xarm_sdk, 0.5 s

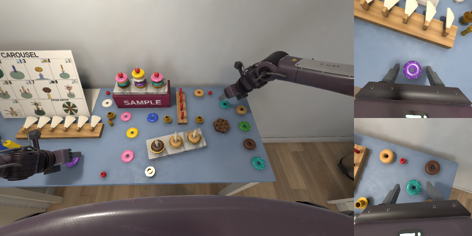R 621 -270 65, 39 16 -91, 38 -93 0, 70. L 349 426 35, 42 9 -90, 22 -98 0, 70. Base. Head -2 56. Camera 125 -2 626, 56 -2 -83, -4 -100 0
right.set_servo_cartesian([620.9, -270.0, 65.2, -179.9, -25.0, 22.0])
right.set_gripper_position(540)
left.set_servo_cartesian([349.1, 425.9, 34.8, 179.8, -25.3, 12.5])
left.set_gripper_position(543)
base.move(0.0, 0.0, 0.0)
head.move(-2.1, 56.1)

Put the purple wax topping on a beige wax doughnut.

right.set_servo_cartesian([621.0, -270.3, 65.1, -179.8, -25.0, 22.0])
left.set_servo_cartesian([349.0, 425.5, 23.2, 179.8, -25.3, 12.5])
base.move(0.0, 0.1, 0.0)
